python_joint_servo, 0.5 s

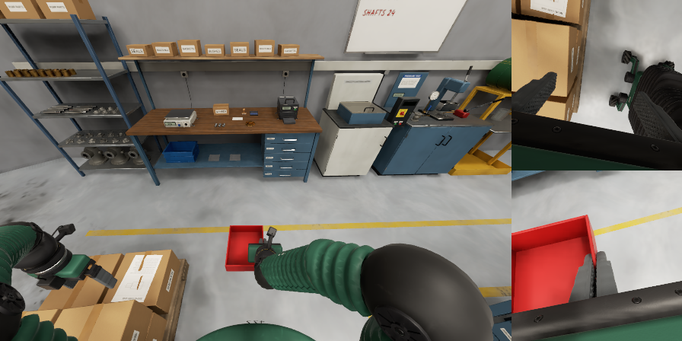R joints -11 15 28 141 -111 32 139, 454 -28 231, 67 1 -74, 0 -100 -1, 4. L joints 44 12 -10 110 2 58 -55, 294 499 296, 0 0 -100, 0 -100 0, 110. Torso joints 756. Base. Head 0 40. Camera 118 2 892, 76 0 -65, 0 -100 0
right.servo_j([-0.185, 0.263, 0.492, 2.459, -1.931, 0.556, 2.432])
right.gripper.move(0.004)
left.servo_j([0.760, 0.209, -0.173, 1.921, 0.042, 1.014, -0.951])
left.gripper.move(0.110)
torso.move(0.756)
base.move(0.000, 0.000, 0.000)
head.move(-0.002, 0.700)

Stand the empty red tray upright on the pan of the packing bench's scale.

right.servo_j([-0.183, 0.260, 0.492, 2.461, -1.935, 0.551, 2.437])
right.gripper.move(0.000)
base.move(0.159, 0.011, 0.000)
head.move(-0.003, 0.700)
